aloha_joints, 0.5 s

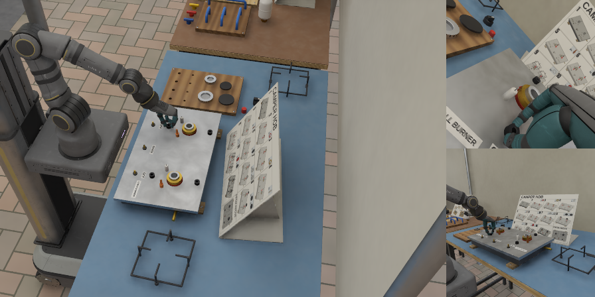R joints 14 -26 23 144 9 24 4, 373 65 58, 1 0 -100, 100 0 1, 4, tips 13 27 104, 13 50 105, 5 37 55. Torso joints 461. Base. Camera 713 -1008 1229, -9 65 -76, 98 17 3
[0.238, -0.460, 0.409, 2.506, 0.161, 0.420, 0.068, 0.05, 0.013, 0.027, 0.104, 0.013, 0.050, 0.105, 0.005, 0.037, 0.055, 0.461, 0.000, 0.000, 0.000]

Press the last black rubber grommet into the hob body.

[0.240, -0.453, 0.414, 2.514, 0.160, 0.406, 0.072, 0.00, 0.015, 0.041, 0.099, 0.016, 0.035, 0.099, 0.005, 0.037, 0.054, 0.461, 0.000, 0.000, 0.000]
